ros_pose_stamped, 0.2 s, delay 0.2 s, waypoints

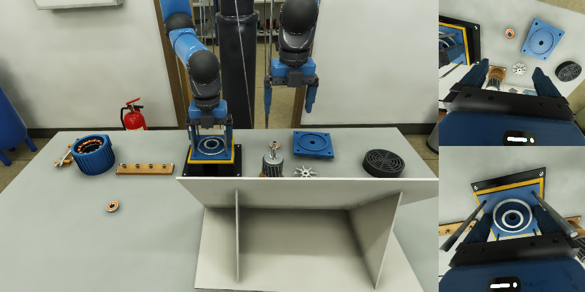R 462 -81 72, 0 0 -100, 2 100 0, 92. L 451 125 172, 0 0 -100, 0 100 0, 94. Camera 1042 -4 525, -78 -7 -63, -5 100 -6
right_pose: {position: {x: 0.4617, y: -0.0812, z: 0.0722}, orientation: {x: -0.011, y: -1.000, z: -0.002, w: 0.000}}
right_gripper: {position: 0.0919}
left_pose: {position: {x: 0.4507, y: 0.1249, z: 0.1723}, orientation: {x: 0.000, y: -1.000, z: 0.000, w: 0.000}}
left_gripper: {position: 0.0940}

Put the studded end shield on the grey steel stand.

right_pose: {position: {x: 0.4618, y: -0.0811, z: 0.0762}, orientation: {x: -0.011, y: -1.000, z: -0.010, w: -0.001}}
right_gripper: {position: 0.0918}
left_pose: {position: {x: 0.4513, y: 0.1243, z: 0.1728}, orientation: {x: 0.000, y: -1.000, z: 0.001, w: -0.003}}
